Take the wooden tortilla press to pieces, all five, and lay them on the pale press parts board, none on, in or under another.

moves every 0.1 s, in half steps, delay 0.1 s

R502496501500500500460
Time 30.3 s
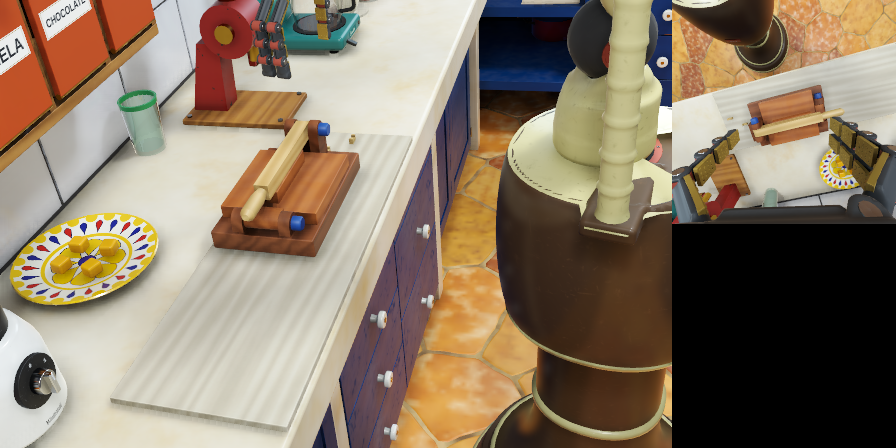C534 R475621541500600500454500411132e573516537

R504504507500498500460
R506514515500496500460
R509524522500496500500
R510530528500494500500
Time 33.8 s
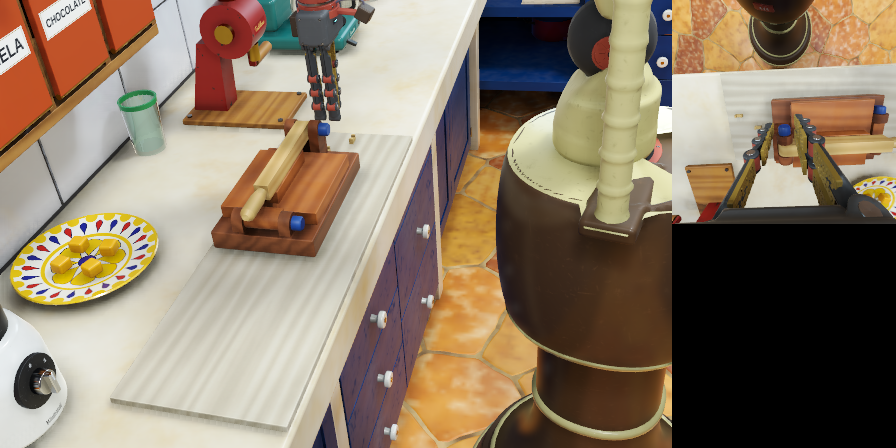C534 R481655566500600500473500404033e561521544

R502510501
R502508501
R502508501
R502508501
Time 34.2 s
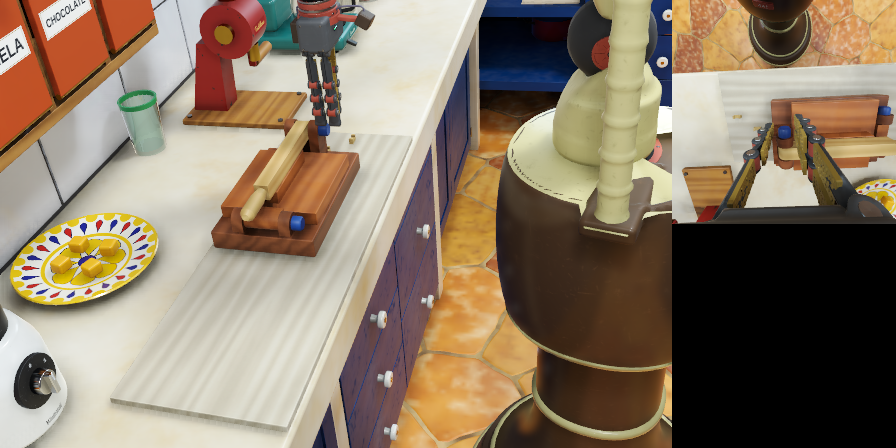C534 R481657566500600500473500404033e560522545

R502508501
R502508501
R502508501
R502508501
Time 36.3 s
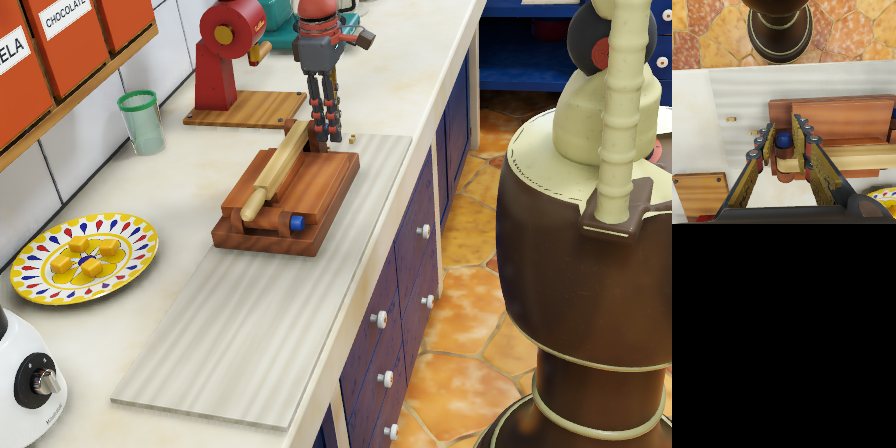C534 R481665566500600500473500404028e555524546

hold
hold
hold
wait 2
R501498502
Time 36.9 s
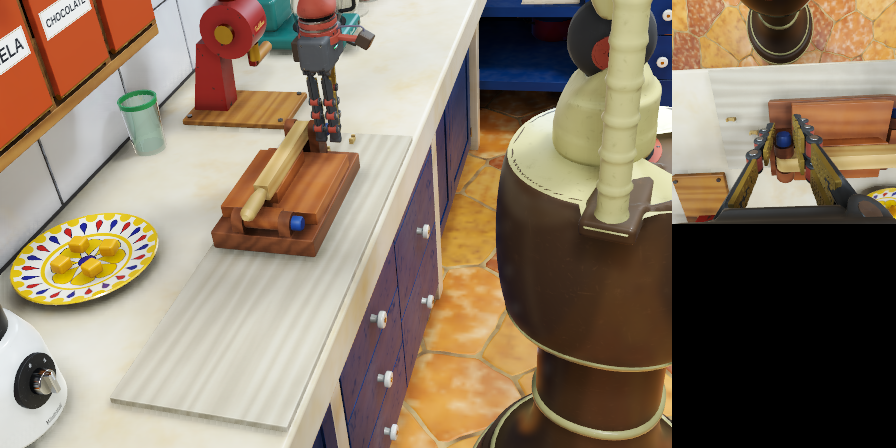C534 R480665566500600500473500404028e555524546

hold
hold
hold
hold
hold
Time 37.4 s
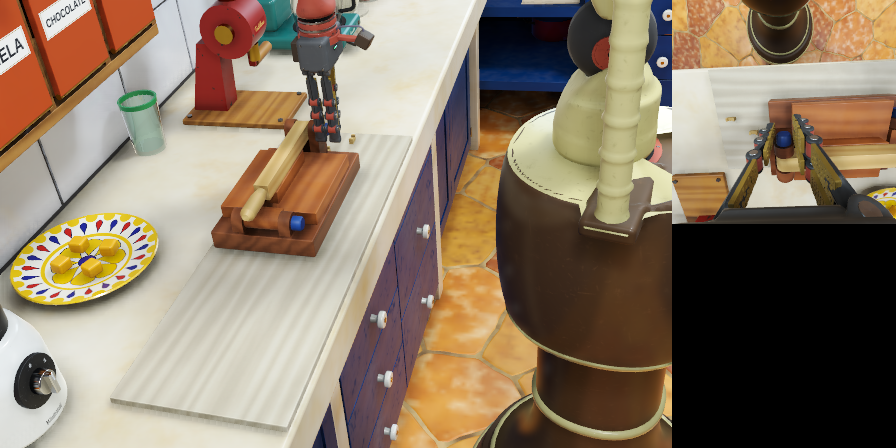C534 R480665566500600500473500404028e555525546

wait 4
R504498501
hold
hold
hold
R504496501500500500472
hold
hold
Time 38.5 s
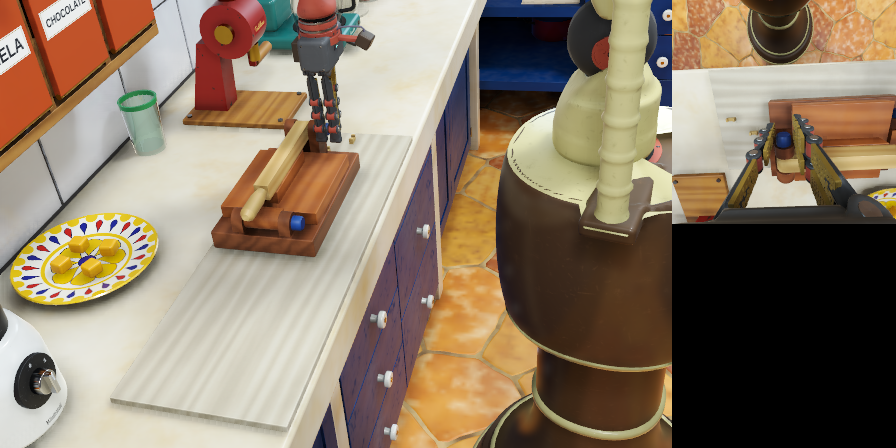C534 R481665566500600500473500404028e555525546

hold
hold
hold
hold
hold
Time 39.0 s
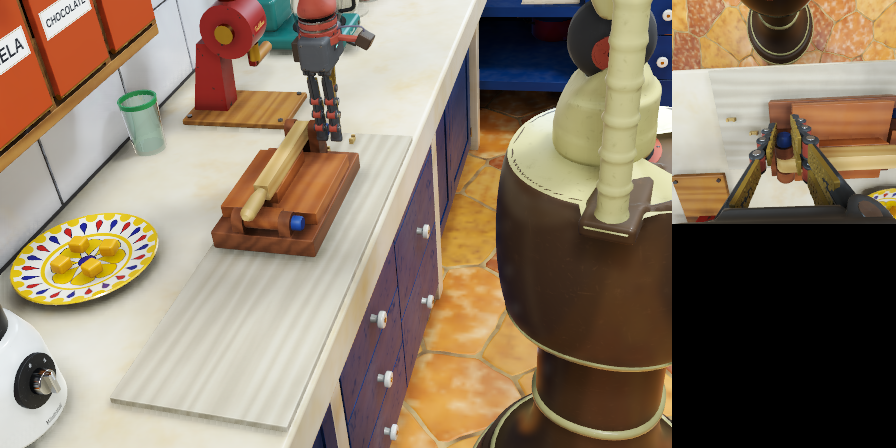C534 R481665566500600500473500404021e555525546

hold
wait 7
R504496499
R506496498
R508496500
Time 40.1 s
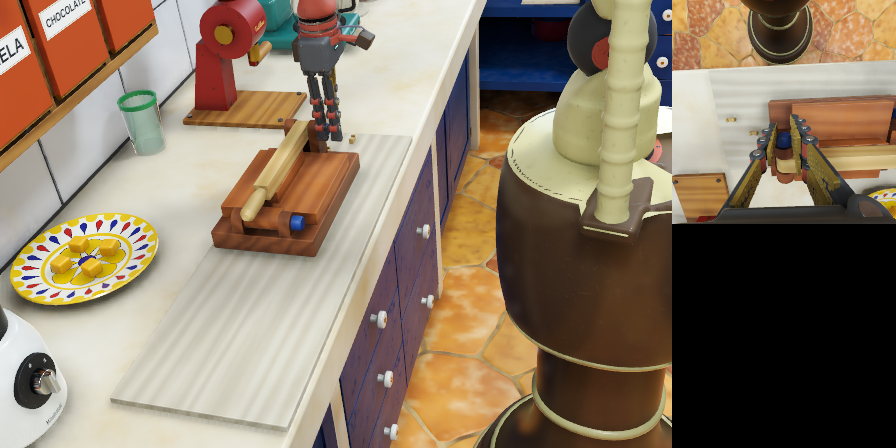C534 R481665566500600500473500404021e555524546

R508496500
R508496500
R508496500
R510498499
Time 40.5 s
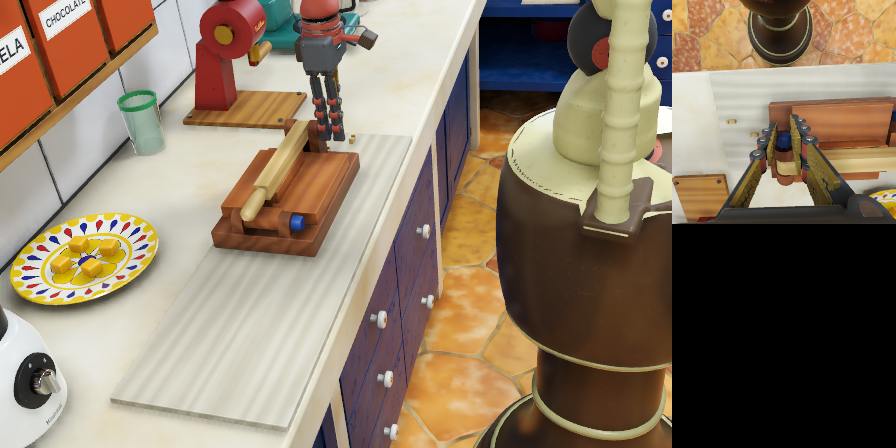C534 R482665565500600500473500404021e556524546

R510498499
R510498499
R510496499
R508496498
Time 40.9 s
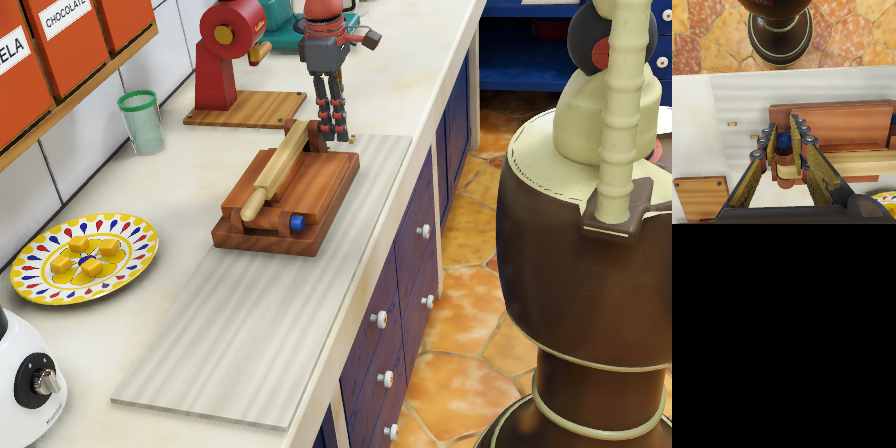C534 R484665565500600500473500404021e557524545

R508496498
hold
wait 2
R502496501500500500515
R502496501500500500509
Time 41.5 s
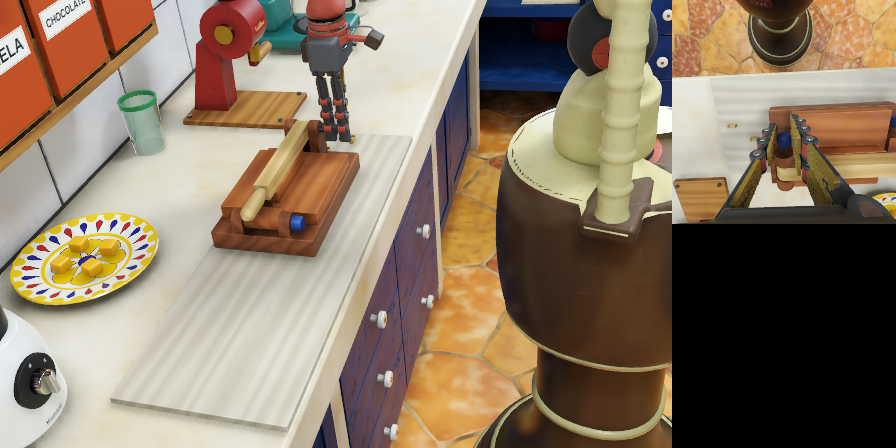C534 R484665565500600500473500404021e558524545

hold
hold
hold
hold
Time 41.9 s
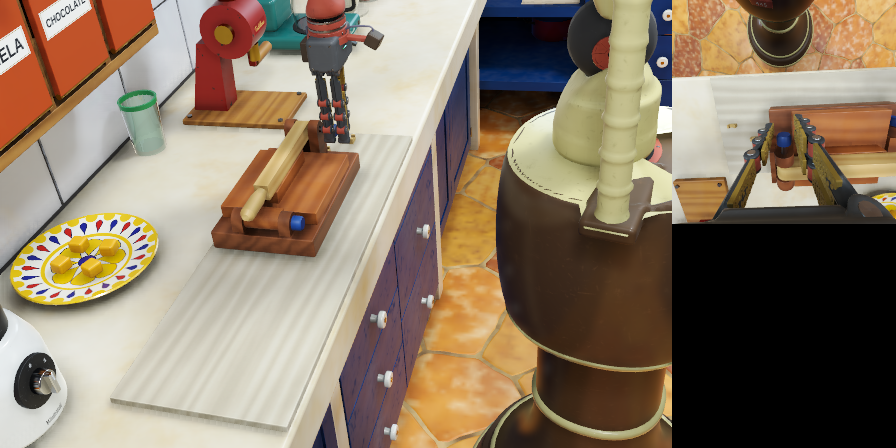C534 R484665565500600500473500404031e558524545

R502498501
R501498502
R497496503
R492494502
R492496502
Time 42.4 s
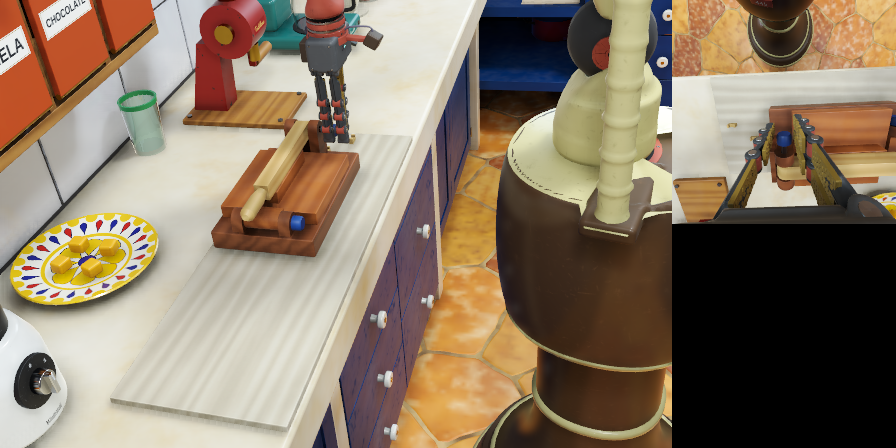C534 R484665565500600500473500404030e557524545

R493498504
R495496504
R497496503
R499496502
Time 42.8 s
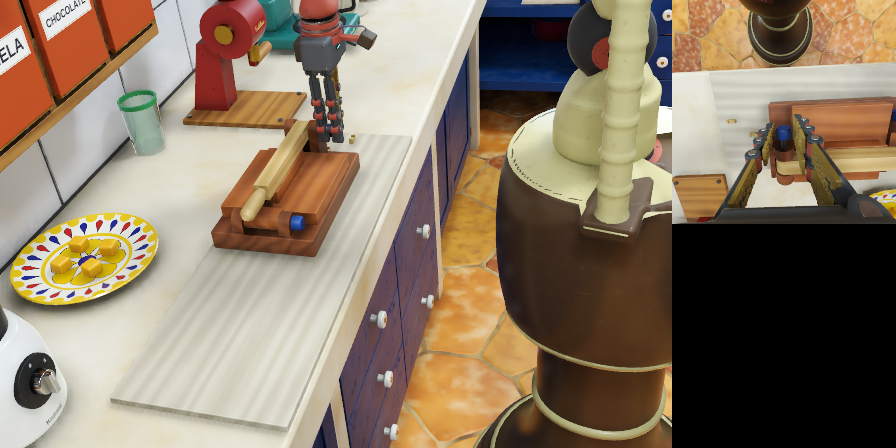C534 R481665566500600500473500404030e555524546

hold
hold
hold
R502496501501500502470
hold
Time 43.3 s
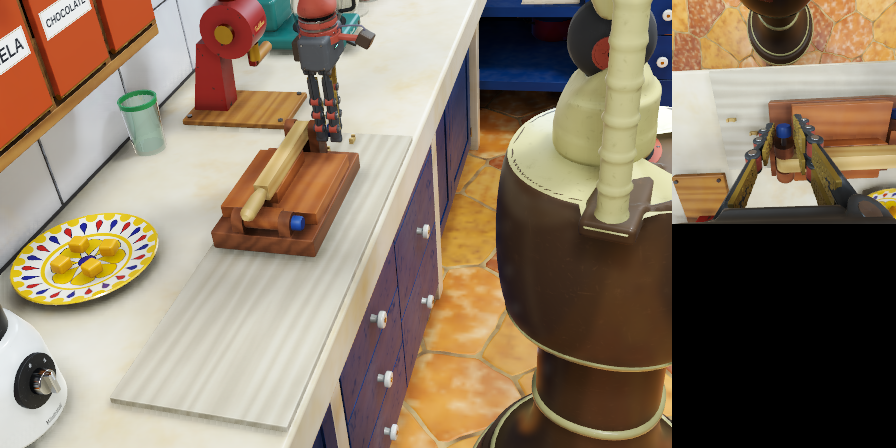C534 R481665566500600500473500404030e555524546

hold
hold
hold
hold
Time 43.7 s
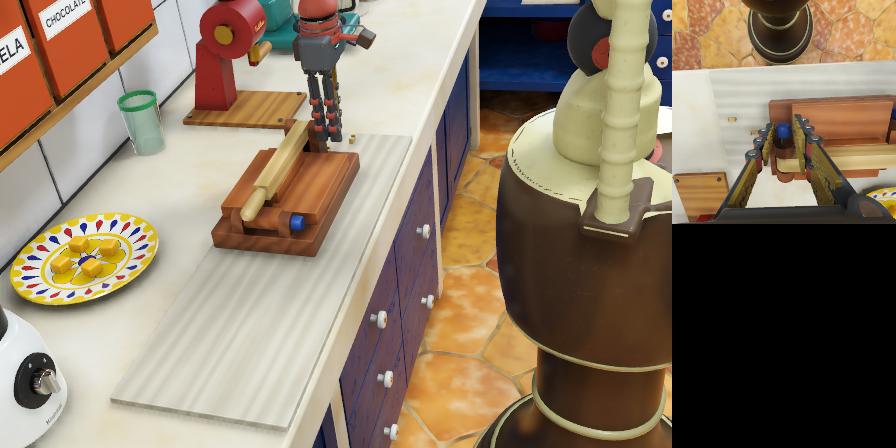C534 R481665566500600500473500404025e556524546

hold
hold
hold
hold
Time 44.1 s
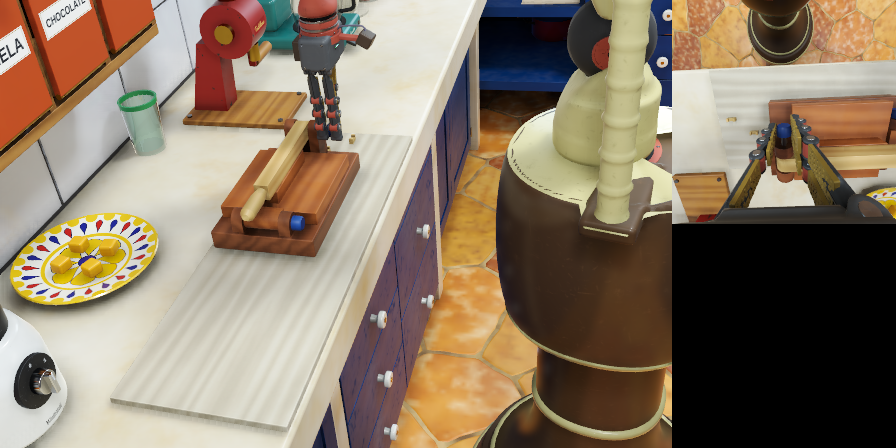C534 R481665566500600500473500404022e556524546

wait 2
R504498501
R508498500
R510498499
R512498499
R514496498
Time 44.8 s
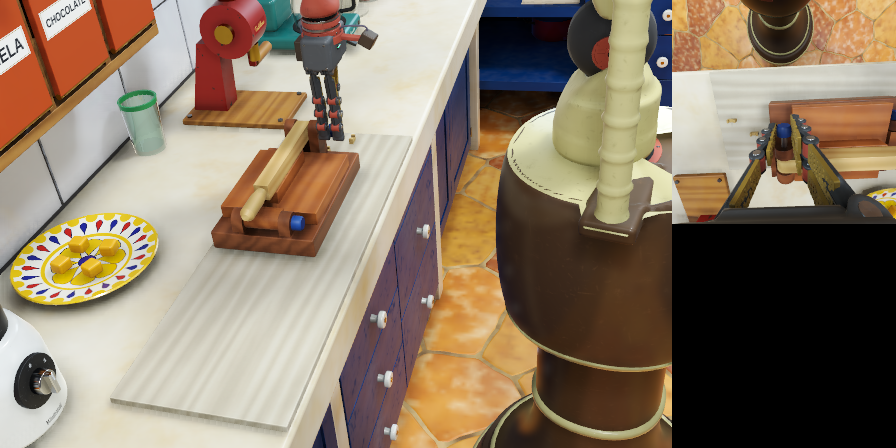C534 R482665566499600500473500404022e557524545

R516496497
R514498498
R512498499
R514496498
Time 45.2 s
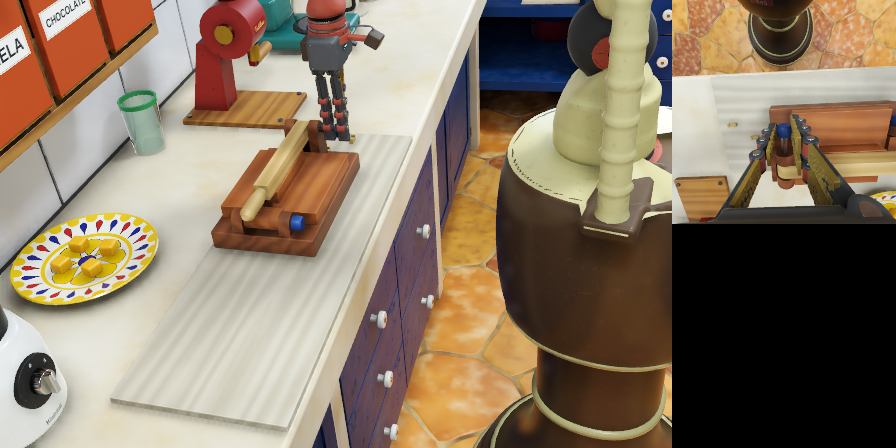C534 R485665565499600500473500404022e558523545

R514496498
R514498498
R514498498
R514496498
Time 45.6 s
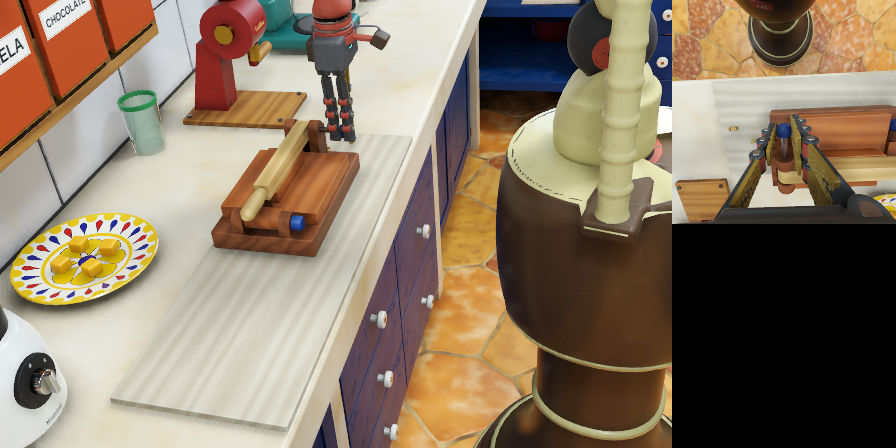C534 R487665564499600500473500404022e560523544

R513496496
R513496496
R514498498
R512498499
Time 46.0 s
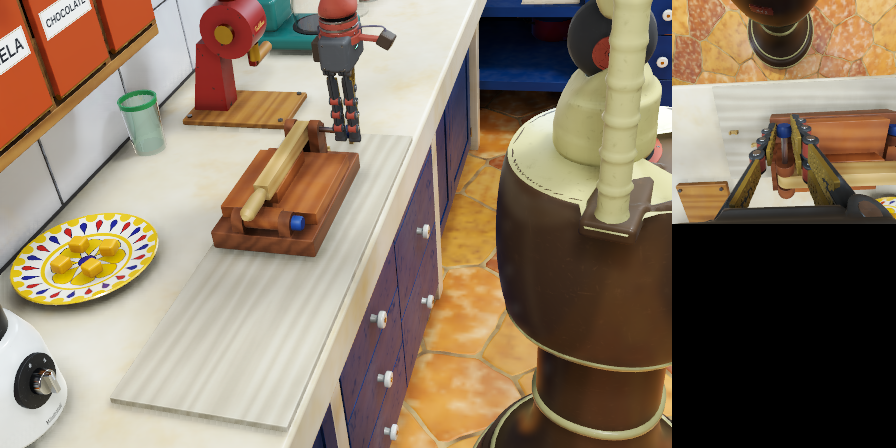C534 R489665563499600500473500404022e562522544

R512498499
R512498497
R513496496
R514496498
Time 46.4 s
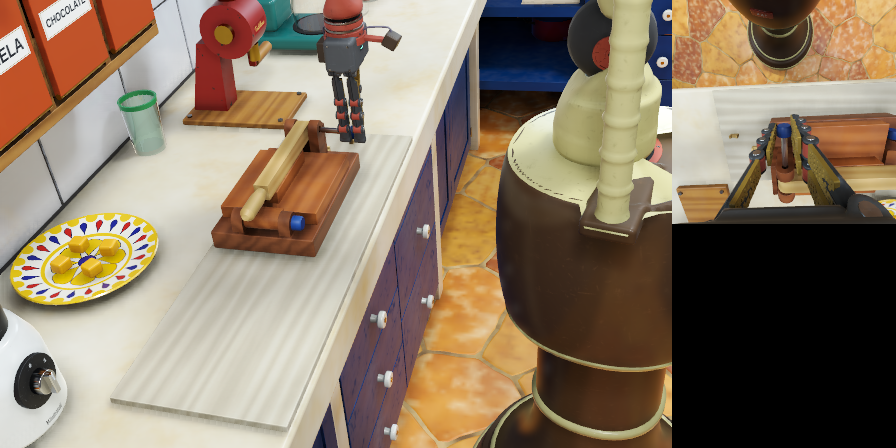C534 R492665563500600500473500404022e564522543

R514496498
R514496498
R514496498
R514498498
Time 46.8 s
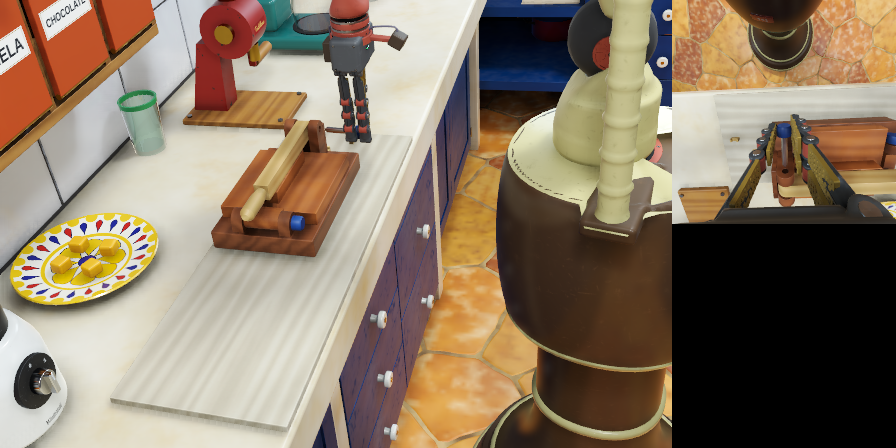C534 R494665562499600500473500404022e566521543

R514498498
R512496499
R508496500
hold
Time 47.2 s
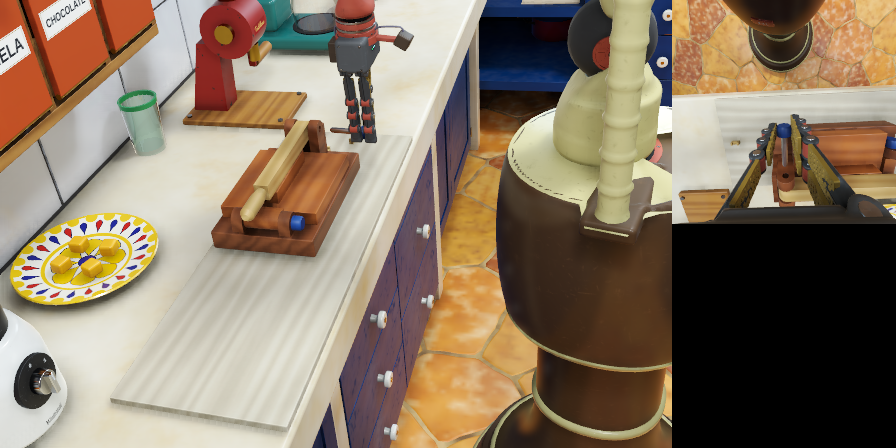C534 R496665561499600500473500404022e567521542

R504498501
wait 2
R505496511
R508496521
R509496531
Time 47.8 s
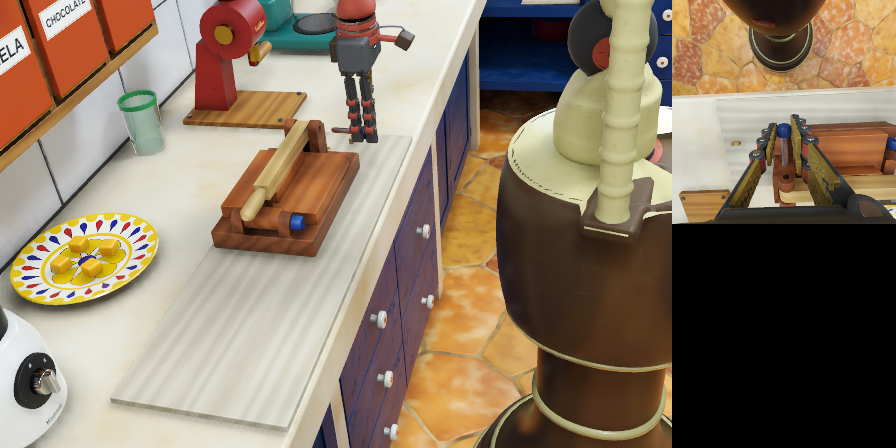C534 R497665563500600500473500404022e567521543

R510496535
R511498538
R511502543
R512504549
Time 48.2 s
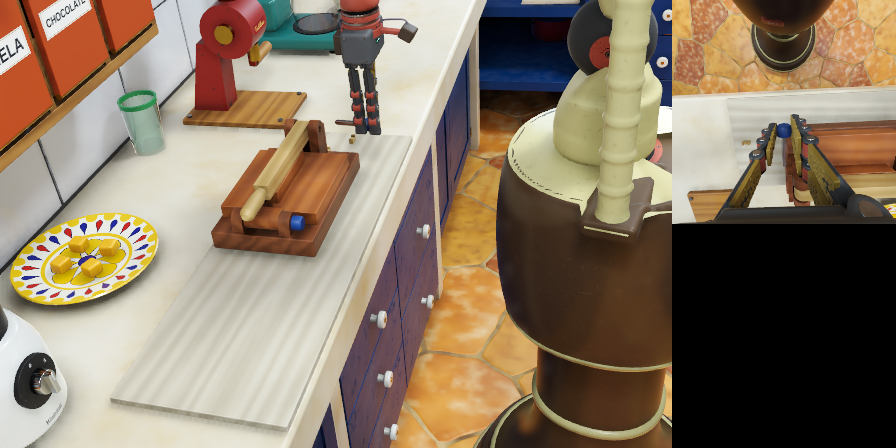C534 R498665570499600500473500404022e567521546

R513506552
R515510550
R512514549
R509520545
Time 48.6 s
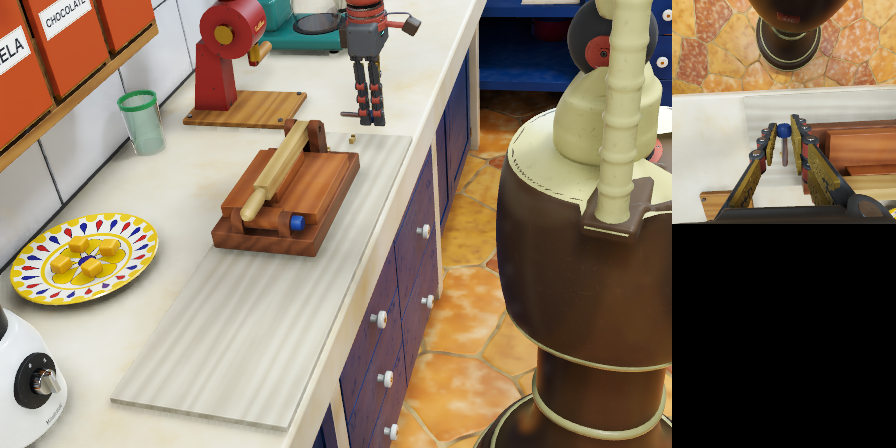C534 R501668581500600500473499404022e565523550

R506524542
R504528536
R501530531
R498530521
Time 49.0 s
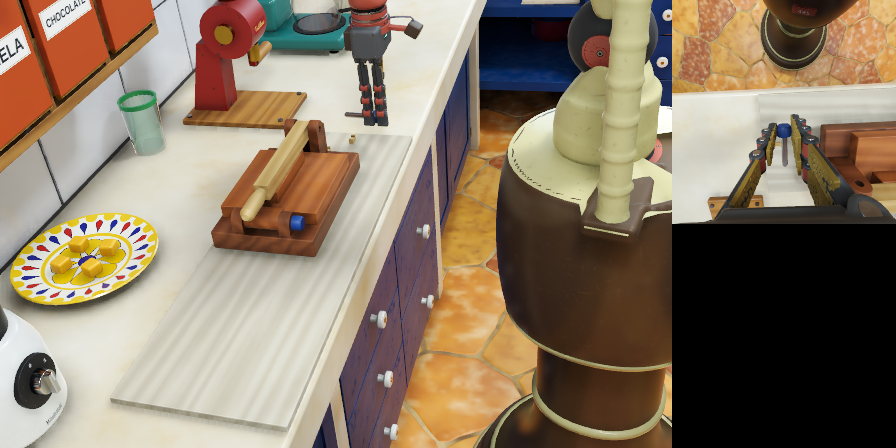C534 R501674590500600500473500404022e559526556

R500528513
R500524506
R499516504
R501508502
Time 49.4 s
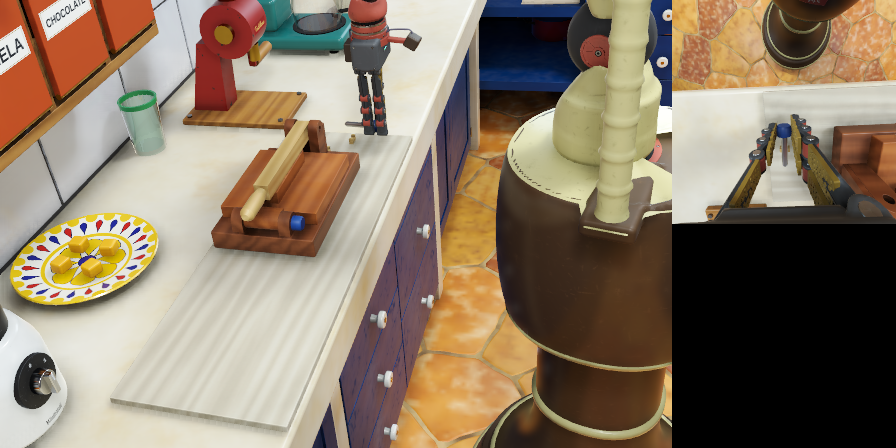C534 R501680593500600500473500404022e556528559

hold
hold
hold
hold
hold
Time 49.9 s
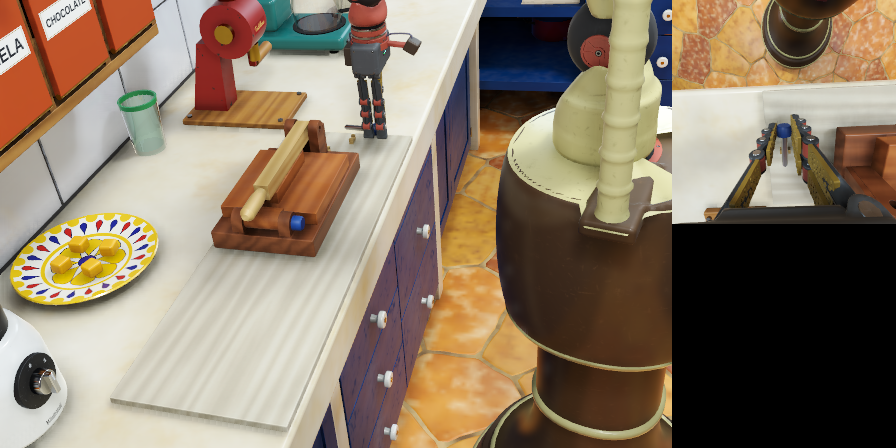C534 R500681593499600500473500404022e555529559

R500500500
R500506500
R500508500
R500508500
R502506499
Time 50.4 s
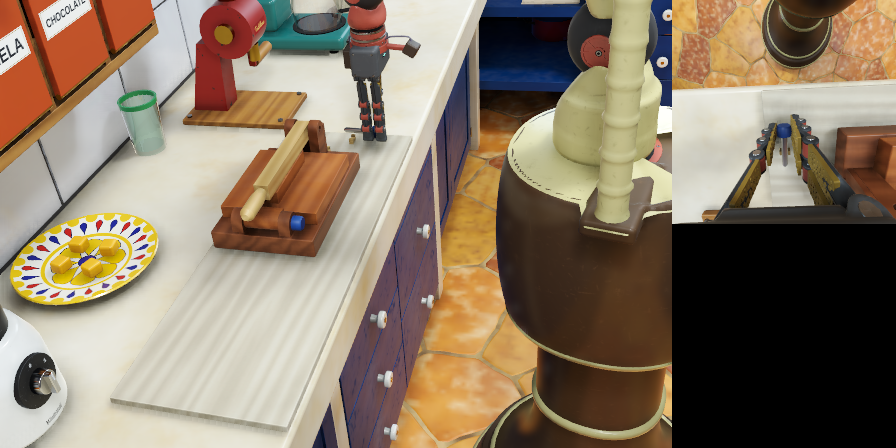C534 R500683593500600500473500404022e553530560

R504506501
R502504501
R501502502
hold
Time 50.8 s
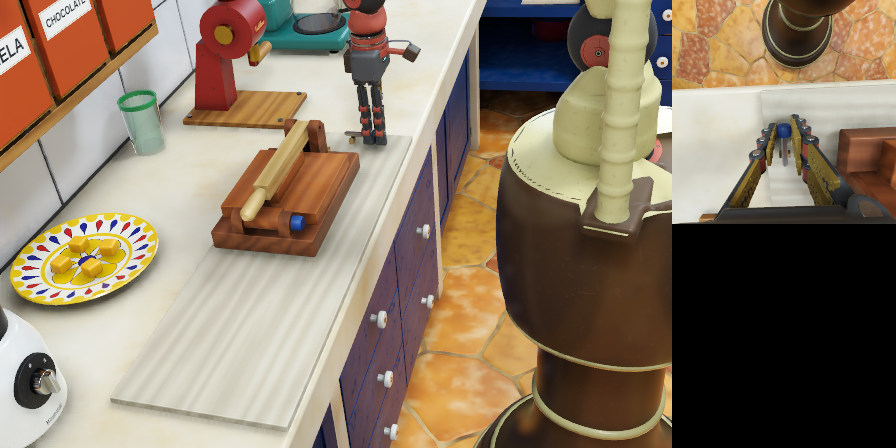C534 R500685593499600500473500404022e552531561

R502498499
R504498499
R504500499
R502500501
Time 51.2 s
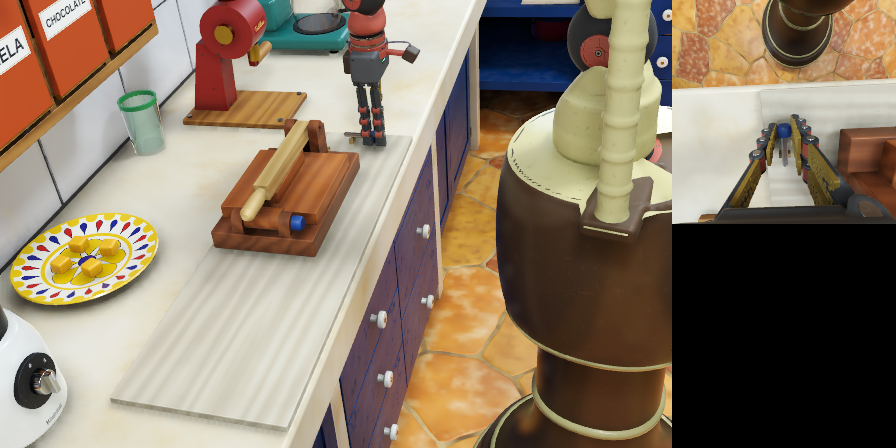C534 R500685593499600500473500404022e552531561

R502500501
hold
R502500499
hold
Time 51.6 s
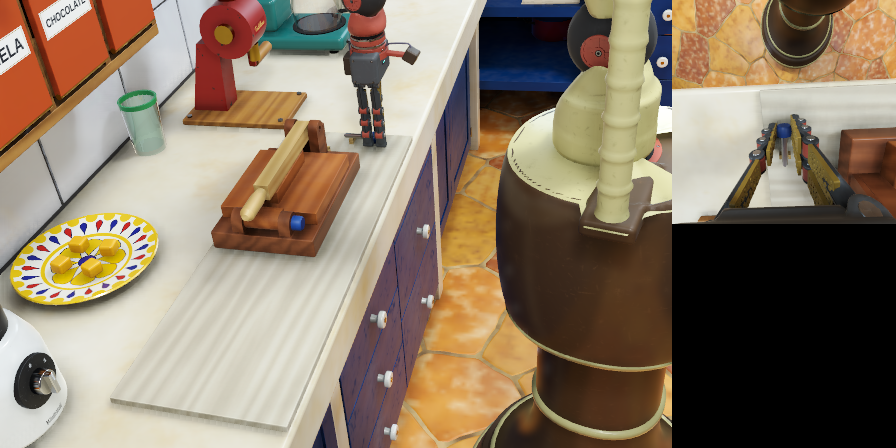C534 R500686593500600500473500404022e552531561

R502496499
hold
R502498501
hold
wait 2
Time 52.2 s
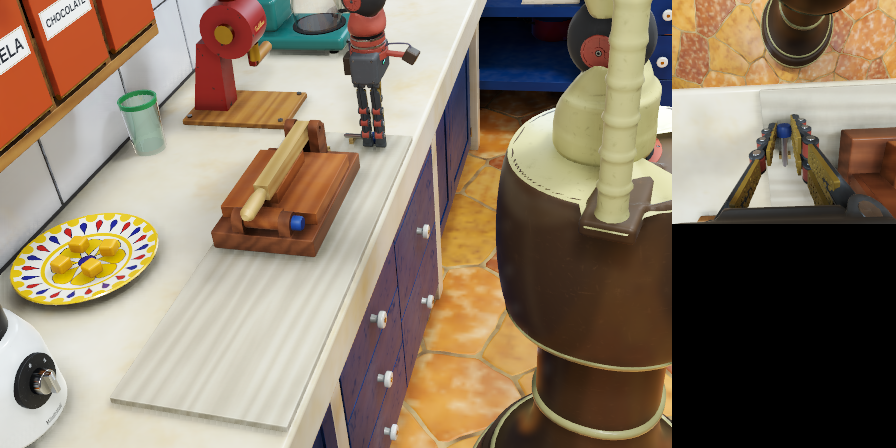C534 R500686593500600500473500404022e552531561

R504498499500500500528
hold
hold
R502498501
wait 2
R502496499
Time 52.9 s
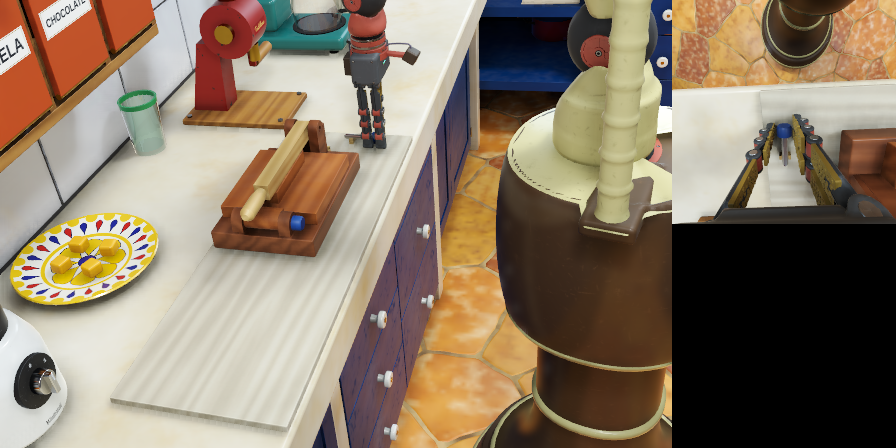C534 R500686593500600500473500404032e551531561

hold
hold
hold
R502496501
R502492501
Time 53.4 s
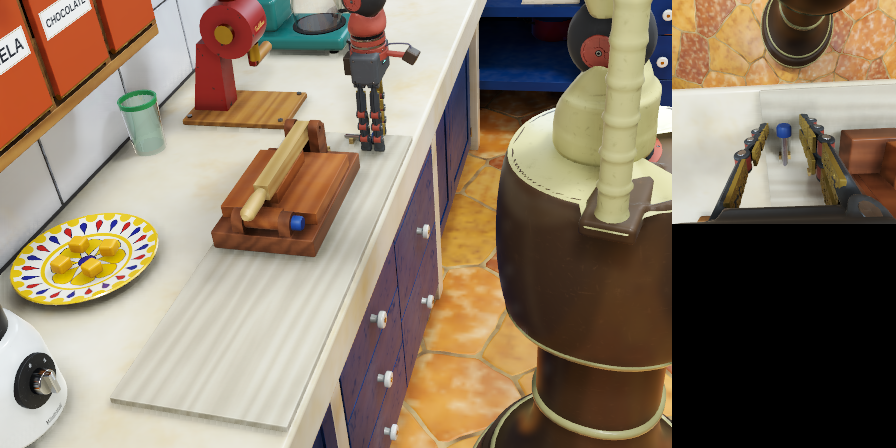C534 R500686593500600500473500404050e552531561

R502486501
R502474501
R502462501
R502454499
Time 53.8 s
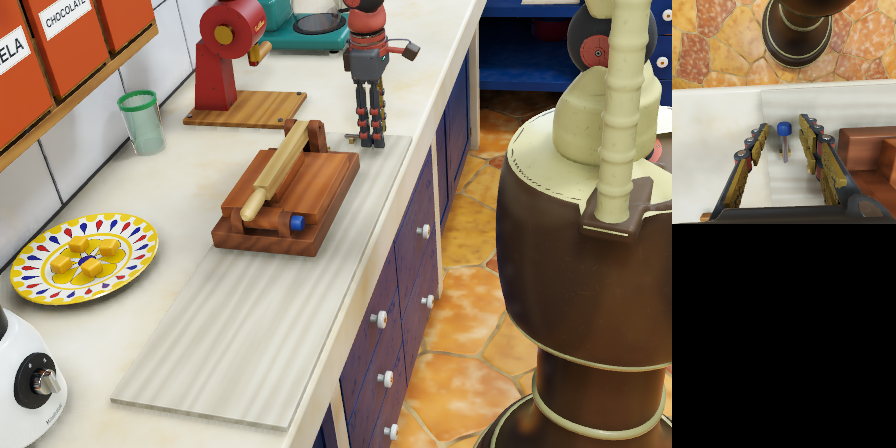C534 R500683593500600500473500404050e553530560

R503452497
R504468499
hold
hold
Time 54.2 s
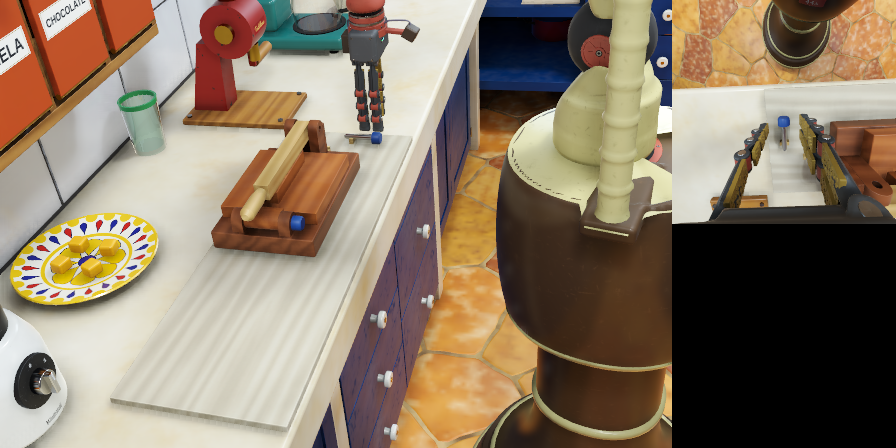C534 R500675593499600501473500404050e559526557

hold
R502488499
R503476497500498500500
R501470498500492500500
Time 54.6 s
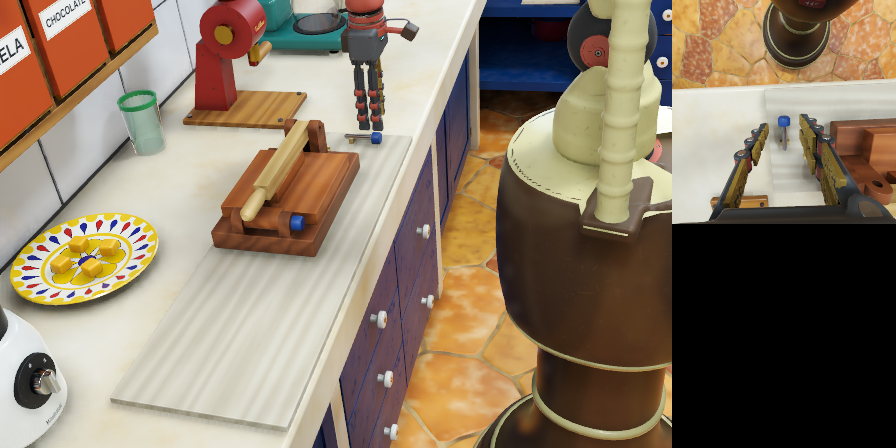C534 R500674593500600500473500404050e560525556

R497468497500486500500
R494466493500480500500
R493462490500476500500
R490462482500476500500
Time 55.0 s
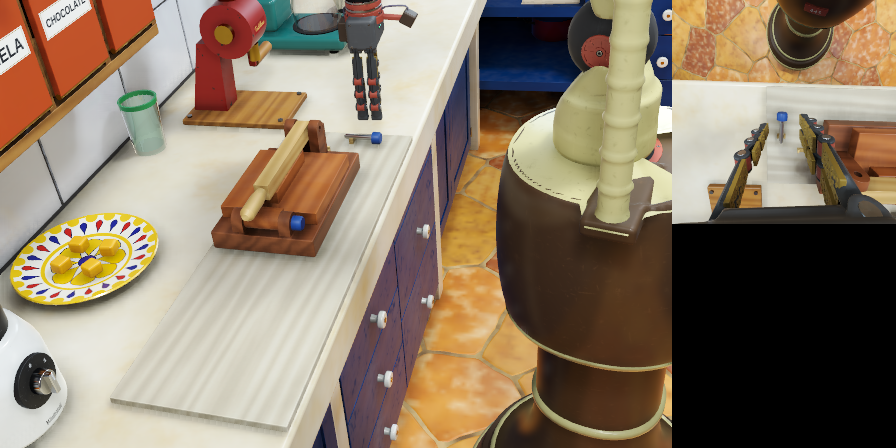C534 R499667591500600500485500401050e563523553

R485462477498474501500
R480462475498472501500
R479464471500470500500
R478468467500468500500
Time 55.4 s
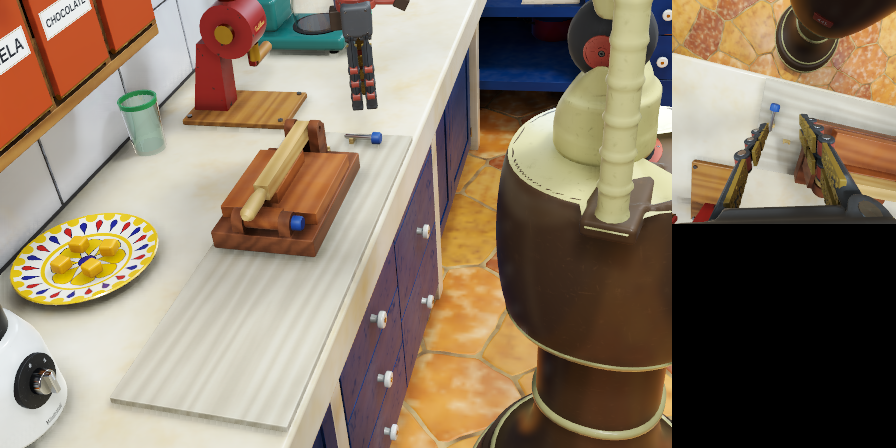C534 R495660587499600500503500400050e565522550

R475468464500468500500
R472470460498468501500
R471472459498466501500
R469476457498466501500
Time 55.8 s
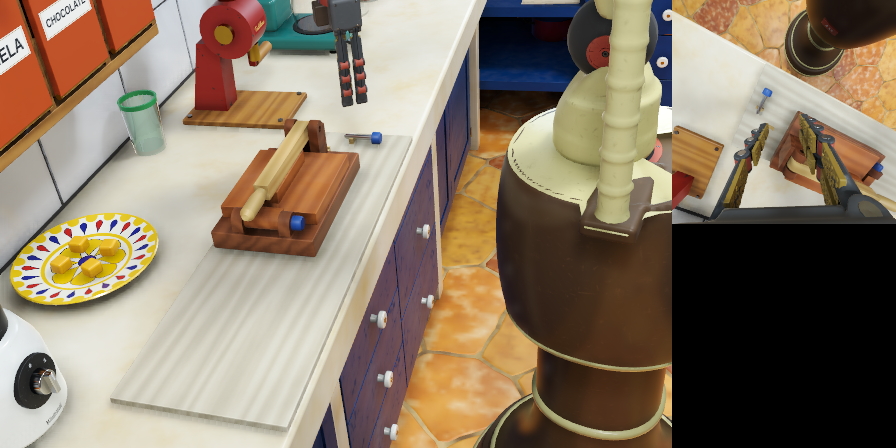C534 R489653579500600501527501404050e566520547

R467480453500466500500
R465484454500464500500
R465486454498464501500
R468488455498466501500
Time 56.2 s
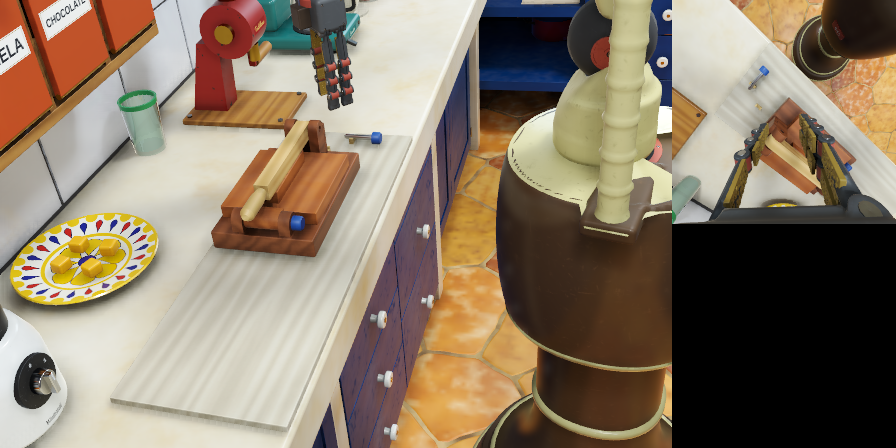C534 R481649569500600501552501415050e564520544

R470492457498466501500
R472494456498466501500
R470496457498468501500
R471500459498470501500
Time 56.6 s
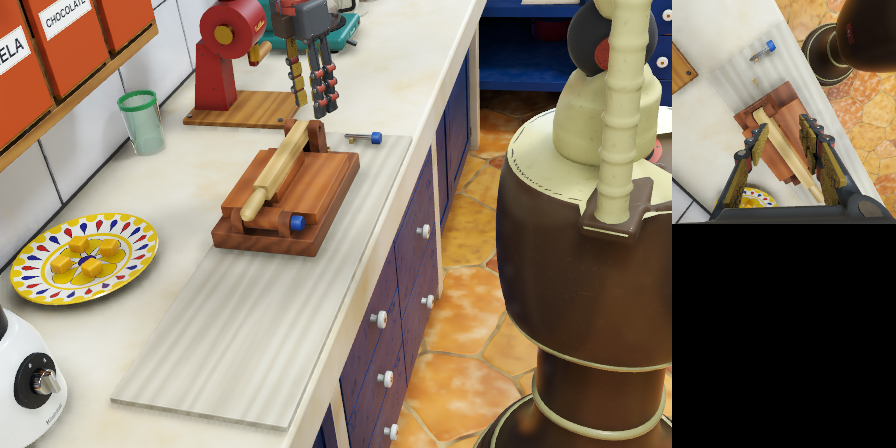C534 R473648558500600500572500431050e560521542

R472502462499470502500
R473504464499470502500
R475506466498472501500
R476510469500476500500
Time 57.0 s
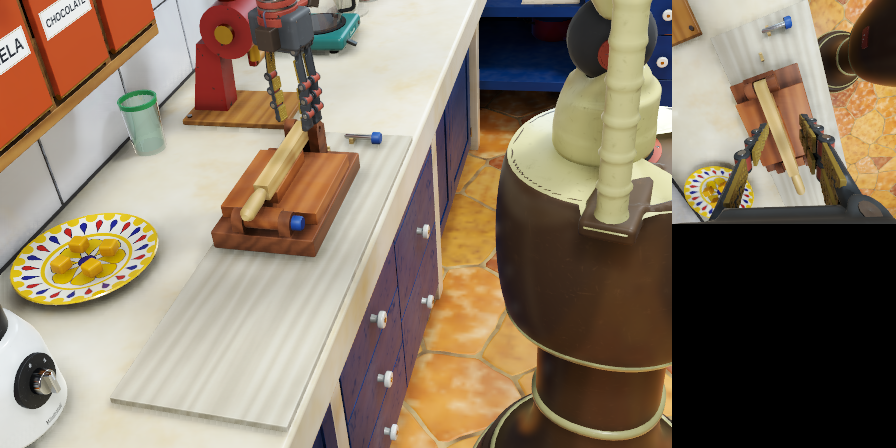C534 R465649549500600500588500452050e553524540

R480514475501478502500
R481514478499480502500
R486514481498482501500
R490514486498486501500
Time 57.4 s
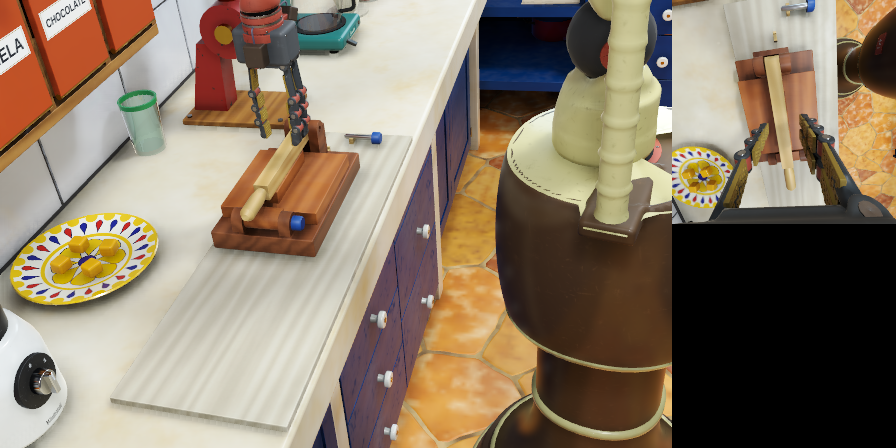C534 R461652543500600500594500466050e549525538

R493512490501490502500
R498506494
hold
R502496501498500501500
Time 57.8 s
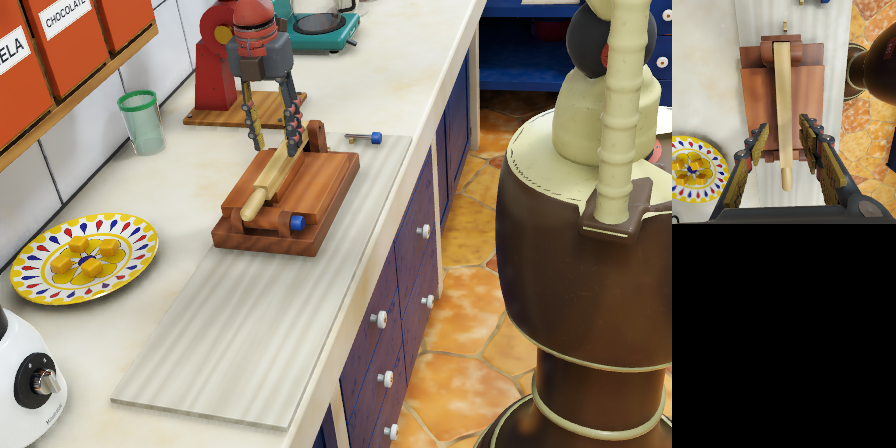C534 R458656541500600500596500473050e546527538

hold
hold
R502502501500500500488
R504510501
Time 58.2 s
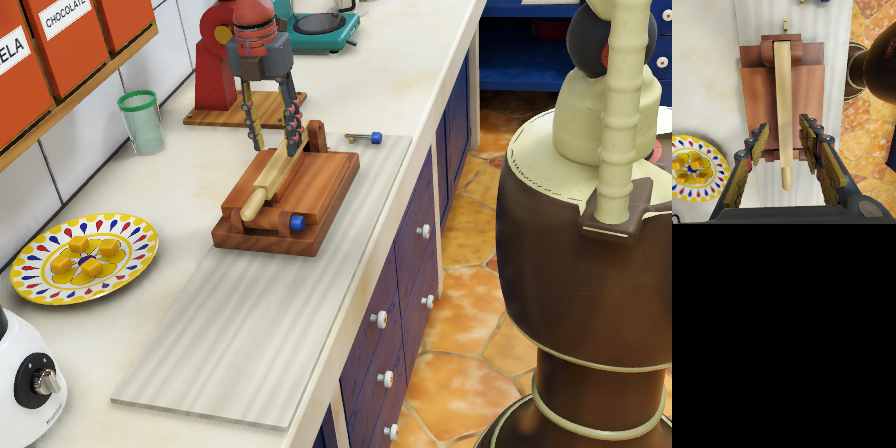C534 R458656541500600500596500473050e545527538

R504520501
R504526501
R504526501
R504524499
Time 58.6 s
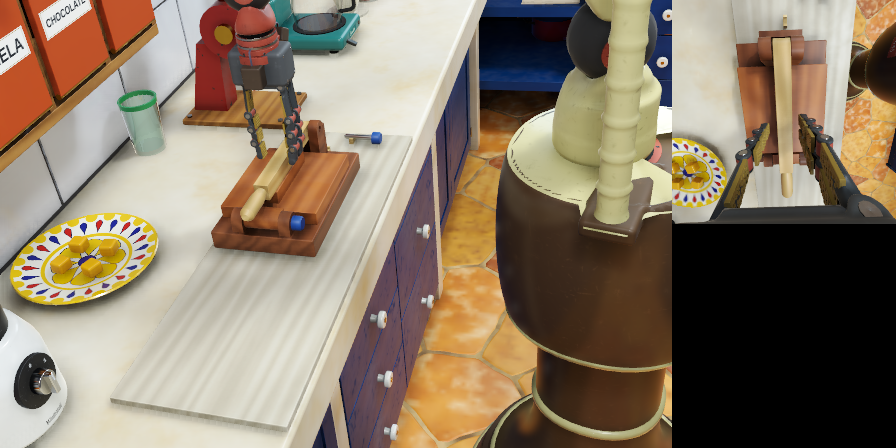C534 R458660541500600500596500473044e543528538

R504520499
R504512501
R502504501
hold
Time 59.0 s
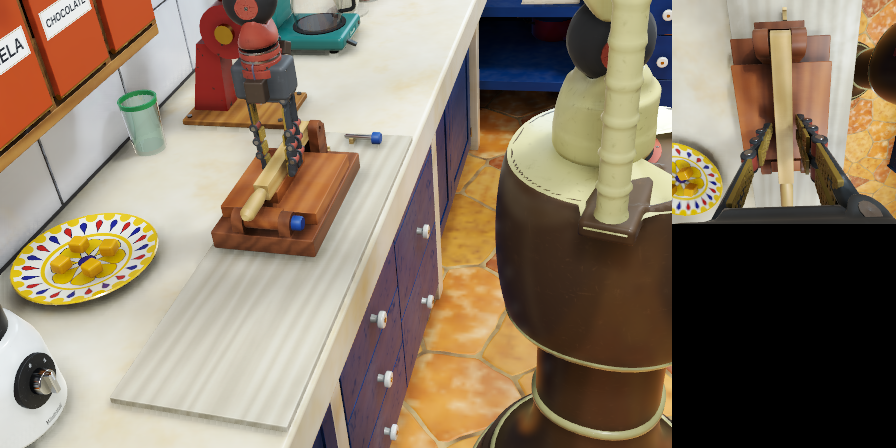C534 R459665541500600500596500473038e541530538

hold
hold
R502496501500500500462
hold
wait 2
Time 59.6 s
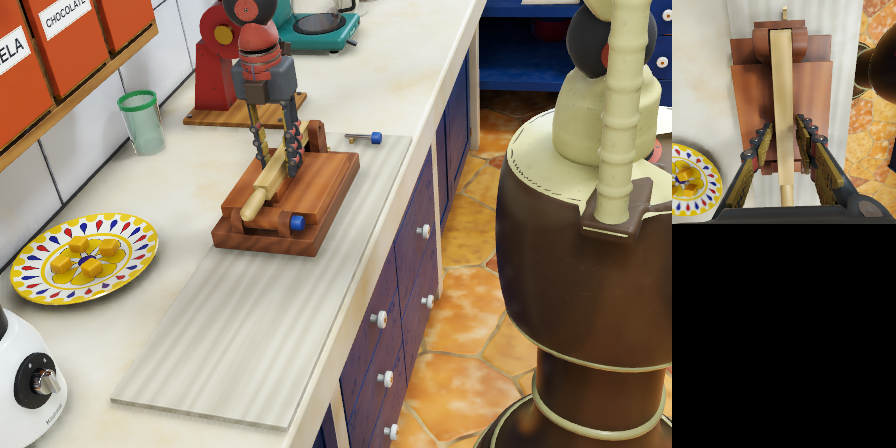C534 R458666541500600500596500473036e540530538

hold
hold
hold
hold
